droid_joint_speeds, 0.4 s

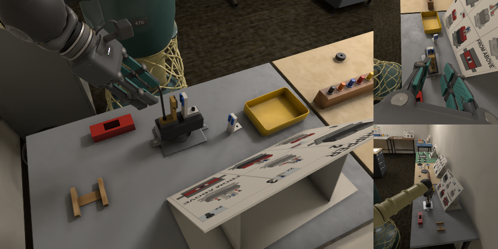R joints 133 45 61 108 -42 -55 -22, 694 -63 206, 9 57 -82, 95 -31 -11, 34. Torso joints 464. Camera 1069 -89 601, -55 17 -81, 30 96 0

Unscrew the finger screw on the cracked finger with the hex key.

[0.26, -0.18, -0.20, 0.01, -0.10, -0.02, 0.74, 0.70, 0.002]
